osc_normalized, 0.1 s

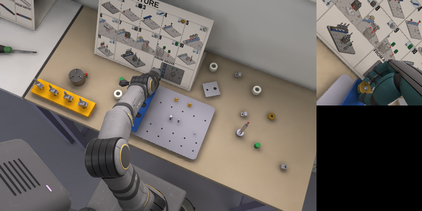R 470 178 61, 0 1 -100, 100 1 0, 18, tips 10 23 104, 19 54 105, 2 53 105. Base. Camera 9 -62 1126, 34 16 -93, 44 -90 1

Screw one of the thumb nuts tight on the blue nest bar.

[0.000, 0.000, 0.000, 0.000, -0.002, -0.045, 0.95, 0.000, 0.000, 0.000, 0.001, -0.006, -0.006, 0.000, 0.000, 0.000, 0.000, 0.000, 0.000]
